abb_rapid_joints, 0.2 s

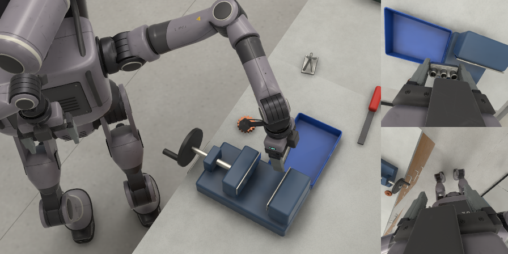R joints 122 -2 -72 71 -62 114 -95, 339 38 339, 0 0 -100, 0 -100 0, 94. L joints -16 111 6 83 -75 75 -131, 406 596 122, 11 13 -99, 79 -61 0, 70. Torso joints 330. Camera 1112 306 1507, -53 4 -85, 21 97 -9
T_ROB_R: MoveAbsJ [122.1,-2.4,-71.6,71.2,-62.5,113.8,-95.2], vmax, fine, tool0;
T_ROB_R: g_MoveTo 94.0;
T_ROB_L: MoveAbsJ [-16.4,111.5,6.1,83.0,-75.4,75.3,-130.8], vmax, fine, tool0;
T_ROB_L: g_MoveTo 69.5;
Set_torso [330.3];

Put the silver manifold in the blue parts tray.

T_ROB_R: MoveAbsJ [122.1,-2.5,-71.6,71.2,-62.5,113.8,-95.1], vmax, fine, tool0;
T_ROB_L: MoveAbsJ [-9.9,105.4,-0.5,79.6,-79.8,75.4,-136.8], vmax, fine, tool0;
T_ROB_L: g_MoveTo 59.6;
